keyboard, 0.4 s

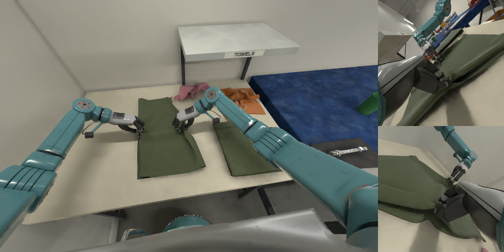R -35 525 392, -22 98 -3, -96 -22 -15, 4, tips 16 40 122, 21 59 124, 4 59 124. L -232 512 365, 31 95 5, -94 31 -15, 0, tips 17 -42 123, 22 -54 125, 4 -50 123. Base. Head -8 52. Camera 556, 0 79 61, 100 0 0

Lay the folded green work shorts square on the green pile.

R> r1 z24 thumb 0 -3 0 index 0 3 1 middle 0 2 0
